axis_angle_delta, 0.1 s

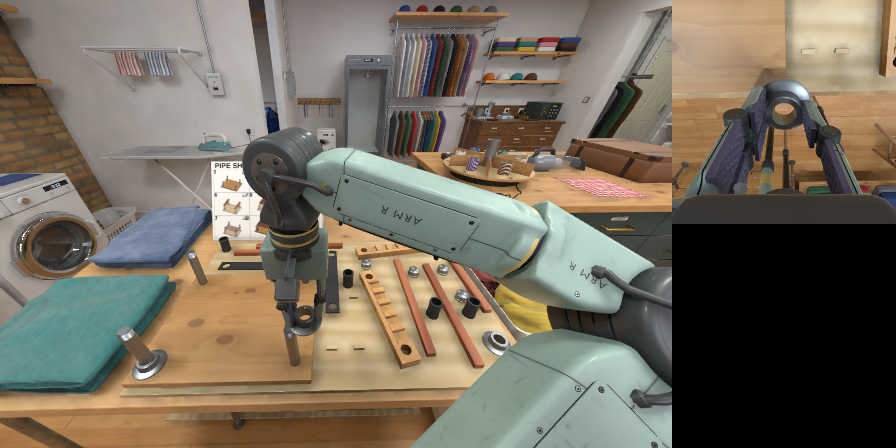R 490 -53 192, 0 -1 -100, -31 -95 1, 33. Base. Camera 241 -28 510, 81 -26 -52, -31 -95 0

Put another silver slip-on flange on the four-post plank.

position: 0.7 2.5 -0.5; rotation: 0.99 -0.04 -0.16 0.3; gripper: 0.0
base: 0.0 0.0 0.0
